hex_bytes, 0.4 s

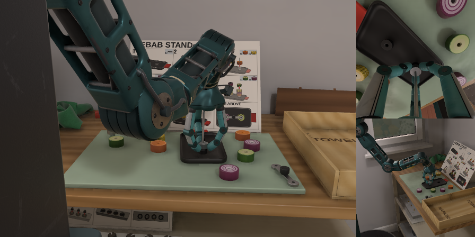R 61 289 760, 1 100 -1, 23 -1 -97, 20, tips 0 -18 152, 16 9 152, -16 9 152. Camera 331, 0 28 96, 100 0 0

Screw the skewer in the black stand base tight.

8008008007FD8058B2DA080076983C8BC86A86074186C861
